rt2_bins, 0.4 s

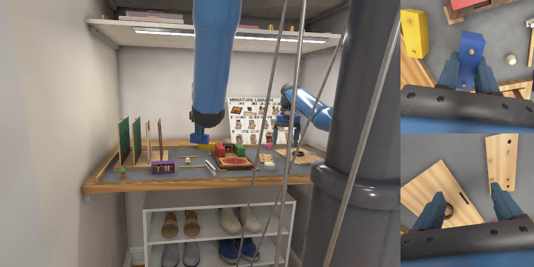R 451 -191 92, -1 0 -100, 37 93 -1, 75. L 542 178 101, 0 0 -100, -90 44 0, 29. Base. Camera -384 322 328, 96 -15 -22, -15 -99 2

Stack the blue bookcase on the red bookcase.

0 128 128 128 128 128 128 51 122 116 131 129 130 77 188 128 128 128
